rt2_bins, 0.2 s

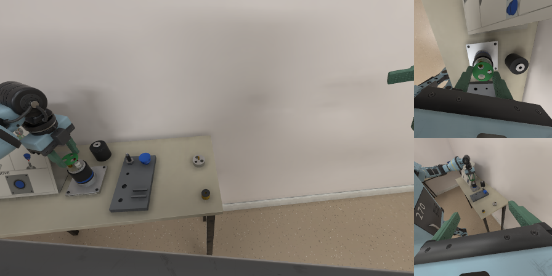R 365 -284 434, 24 88 -41, 97 -24 4, 110. L 432 454 138, -1 1 -100, 99 -15 -1, 45. Base. Head 4 46. Camera 95 6 601, 69 5 -72, 7 -100 0

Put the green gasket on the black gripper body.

0 128 128 128 128 128 128 0 128 127 125 126 128 128 172 128 128 128 128 128
